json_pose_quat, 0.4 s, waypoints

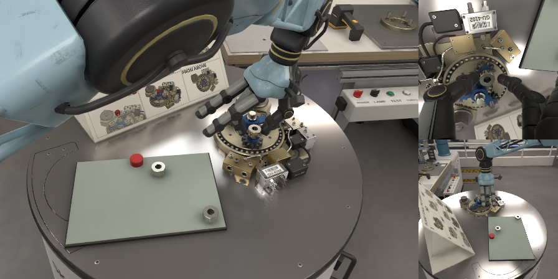R 695 496 75, -16 -3 -99, -97 -20 17, 35, tips 0 -30 176, 30 124 157, 0 28 178, -30 125 156. Base. Camera 508 -99 584, 10 73 -67, 99 -8 7
{"arm": {"position": [0.695, 0.496, 0.075], "rotation": [0.063, 0.772, -0.630, -0.053], "gripper": 0.035, "thumb": [0.000, -0.030, 0.176], "index": [0.030, 0.124, 0.157], "middle": [0.000, 0.028, 0.178], "ring": [-0.030, 0.125, 0.156]}, "base": [0.000, 0.000, 0.000]}

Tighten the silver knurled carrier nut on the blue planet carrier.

{"arm": {"position": [0.696, 0.497, 0.076], "rotation": [0.063, 0.759, -0.646, -0.054], "gripper": 0.025, "thumb": [0.000, -0.025, 0.176], "index": [0.030, 0.125, 0.157], "middle": [0.000, 0.023, 0.178], "ring": [-0.030, 0.125, 0.157]}}
